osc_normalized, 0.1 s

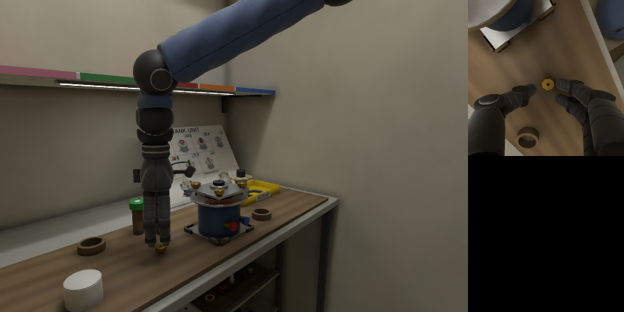R 897 -21 60, 0 1 -100, -81 59 0, 32, tips 0 -28 176, 15 26 178, -15 27 177. Base. Camera 369 310 344, 66 -73 -17, -74 -67 1

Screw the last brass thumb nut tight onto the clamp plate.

[-0.009, -0.003, -0.033, 0.000, 0.000, 0.000, 0.58, 0.000, 0.000, 0.000, 0.000, 0.000, 0.000, 0.000, 0.000, 0.000, 0.000, 0.000, 0.000]
